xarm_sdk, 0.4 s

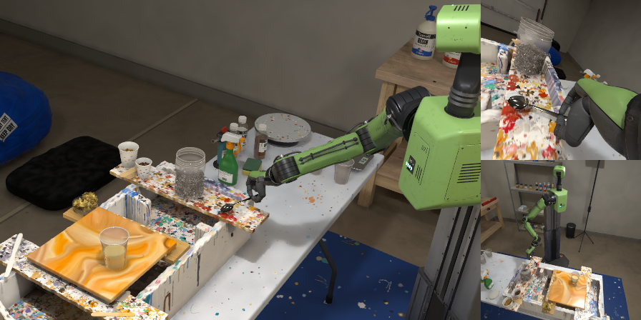R 355 -525 243, 16 -7 -98, 17 -98 10, 0, tips 17 35 107, 19 52 108, 7 44 63, -10 43 56. Camera 940 1185 1473, -26 -82 -52, -96 25 8
arm.set_servo_cartesian([354.7, -524.6, 242.7, 174.2, -8.5, 10.6])
arm.set_gripper_position(0)
arm.move_thumb(17.0, 34.6, 106.8)
arm.move_index(19.1, 51.8, 107.7)
arm.move_middle(6.8, 44.5, 62.9)
arm.move_ring(-10.1, 43.1, 56.4)

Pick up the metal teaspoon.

arm.set_servo_cartesian([359.7, -513.3, 237.3, 177.0, -8.1, -1.7])
arm.move_thumb(18.1, 41.8, 102.4)
arm.move_index(19.8, 47.0, 105.2)
arm.move_middle(6.8, 44.5, 62.8)
arm.move_ring(-10.1, 42.6, 56.9)
